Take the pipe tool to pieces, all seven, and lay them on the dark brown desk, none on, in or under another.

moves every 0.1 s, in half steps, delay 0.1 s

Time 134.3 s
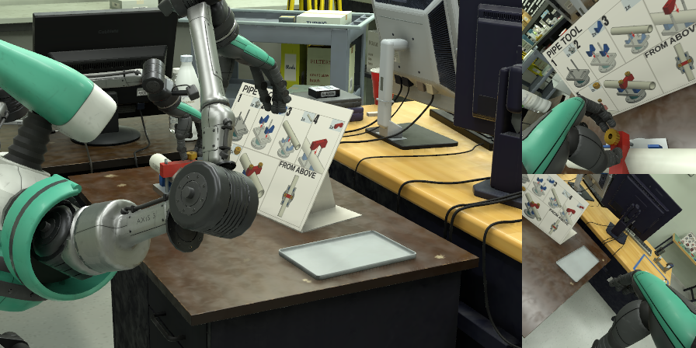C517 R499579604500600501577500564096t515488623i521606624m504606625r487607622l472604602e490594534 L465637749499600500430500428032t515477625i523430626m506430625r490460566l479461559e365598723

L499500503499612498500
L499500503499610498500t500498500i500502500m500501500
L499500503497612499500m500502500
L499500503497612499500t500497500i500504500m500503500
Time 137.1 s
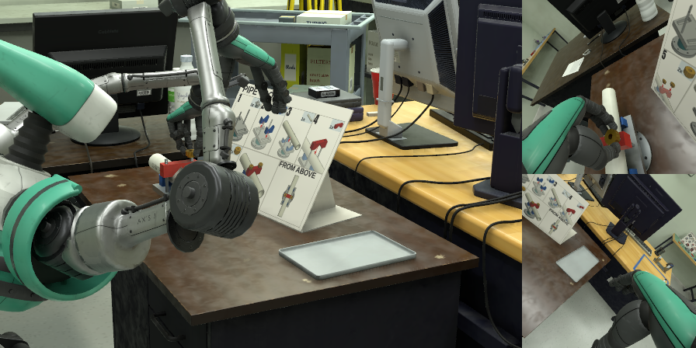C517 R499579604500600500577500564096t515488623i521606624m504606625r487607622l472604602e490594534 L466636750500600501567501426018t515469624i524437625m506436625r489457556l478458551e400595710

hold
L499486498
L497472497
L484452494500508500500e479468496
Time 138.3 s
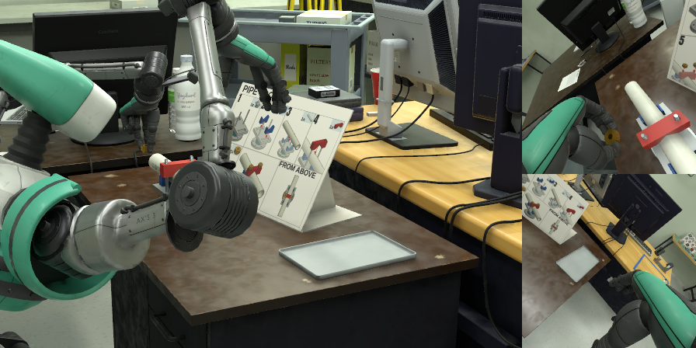C517 R499579604500600501577500564096t515488623i521606624m504606625r487607622l472604602e490594534 L439633740501600501544501410018t515469624i524437625m506436625r489457556l478458551e367590720

L469610490498524501500e452546519
L480614494498524501500e468546516
L487608495498522501500e475540513
L490596498498518501500e483532510
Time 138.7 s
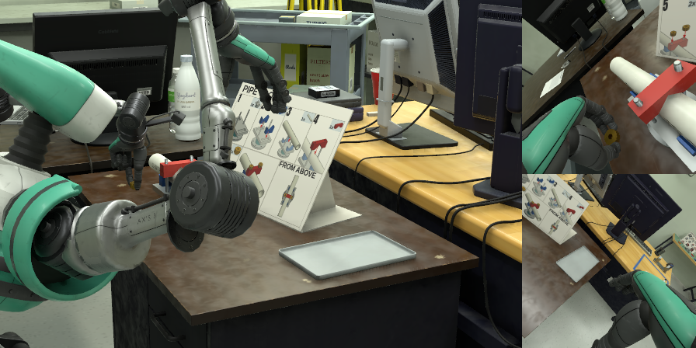C517 R499579604500600501577500564096t515488623i521606624m504606625r487607622l472604602e490594534 L434655738500600501530501404018t515469624i524437625m506436625r489457556l478458551e357599723

L495576498500516500500
L497550499
L499532498
hold
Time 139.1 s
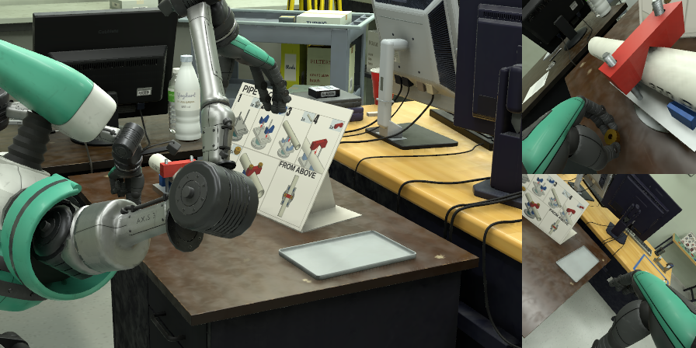C517 R499579604500600500577500564096t515488623i521606624m504606625r487607622l472604602e490594534 L433669738500600501521501402018t515469624i524437625m506436625r489457556l478458551e355604725

L500504500
hold
Li498511496
hold
L500500500t501491497i499506498m500504498
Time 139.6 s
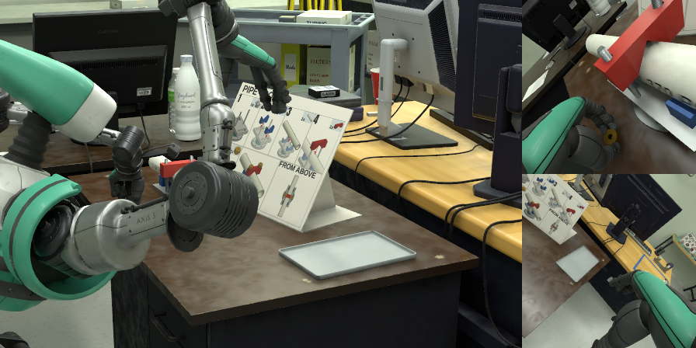C517 R499579604500600501577500564096t515488623i521606624m504606625r487607622l472604602e490594534 L433670738500600501521501402018t515469624i524437625m506436625r489457556l478458551e355605725

L500502500t500499500i500500501m500500501
Lt500501500i500499500m500499500
Lt500501500i500498500m500498500
L500498500t500502500i500498500m500498500
L500490500t500502500i500497500m500497500
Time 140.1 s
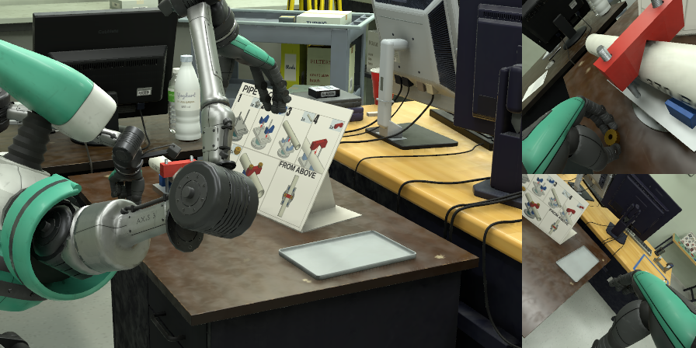C517 R499579604500600501577500564096t515488623i521606624m504606625r487607622l472604602e490594534 L433670738500600501521501402021t515471624i524436626m506435625r489457556l478458551e355605725

L501472502500504500500t500508500i500492500m500492500r500500503l501502502
L503450501500512500500m500493500r500501504l500501503
L504434498500522500500m500496500r500502507l501502506e471500498
L504426498500532500500l500500504
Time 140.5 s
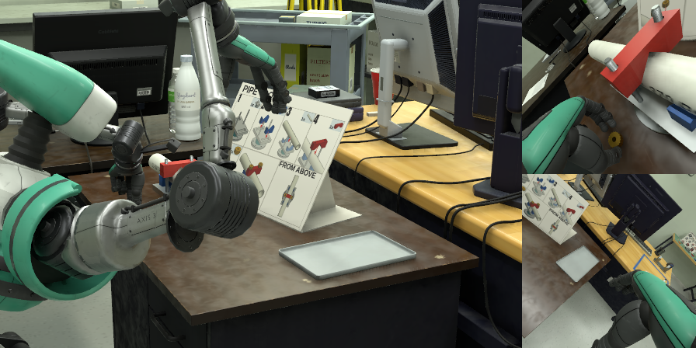C517 R499579604500600500577500564096t515488623i521606624m504606625r487607622l472604602e490594534 L433666738500600501518501402034t515477624i524429626m506428625r490458558l478460553e354604725

L502426499500538500500i499499500r500499504l500500502
L500422500500540500500r500500502l500500502
L501424502500538500500r500500502e468510497
L503426503500538500500r500501502
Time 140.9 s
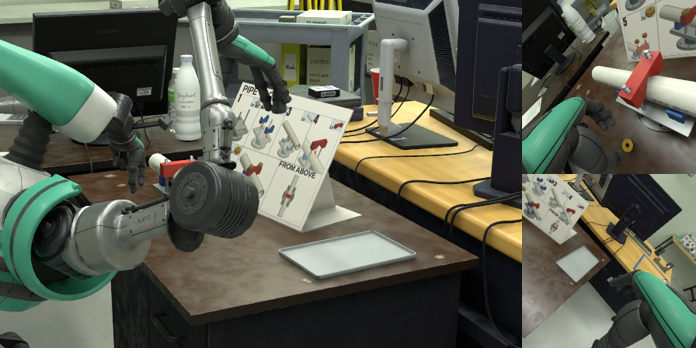C517 R499579604500600500577500564096t515488623i521606624m504606625r487607622l472604602e490594534 L434651738500600501494501400038t515479624i524427626m506427625r490458564l478460557e347604724

L509430505500538500500t500501500i500499500m500499500l501500501
L513430505500540500500l501500501e488504499
L515430504500540500500t500506500i500494500m500494500e496508502
L516430506500538500500t500507500i500493500m500493500l500501501e502496499
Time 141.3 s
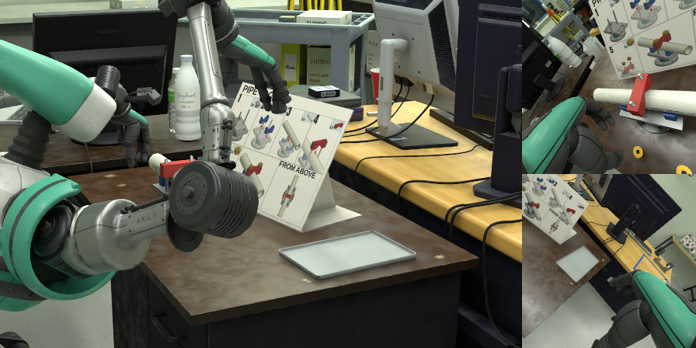C517 R499579604500600500577500564096t515488623i521606624m504606625r487607622l472604602e490594534 L435636738500600501467501406039t515480624i523426626m506426625r490459566l479460559e343605723

L525430507499538498500t500505500i500496500m500495500
L534434509499538498500t500508500i500493500m500493500
L549450511500540500500t500504500i500497500m500496500
L557472514500538500500t500508500i500492500m500492500
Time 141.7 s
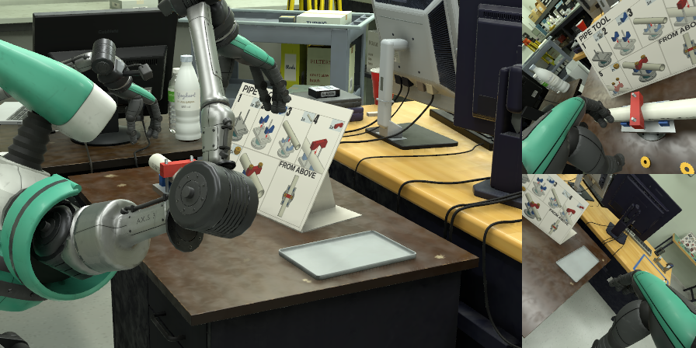C517 R499579604500600501577500564096t515488623i521606624m504606625r487607622l472604602e490594534 L441621740500600500440500420056t515488624i523418626m506418625r490459566l478461560e347603723

L561500515500538500500t500503500i500498500m500497500
L560524517499538498500t500507500i500493499m500493500
L553544516501538497500t500503500i500497499m500497500
L541556513501536497500t500508500i500492500m500492500
